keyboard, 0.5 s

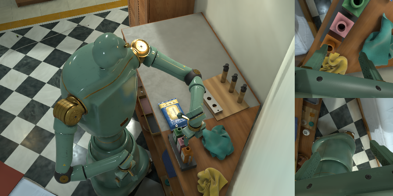R -138 1659 737, 0 100 0, -63 0 -77, 110. L 202 1438 837, 1 100 -1, 80 0 60, 70. Base. Camera 2423, -1 79 61, 100 2 0

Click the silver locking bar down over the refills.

L> d46 r4 w123 q54 z4
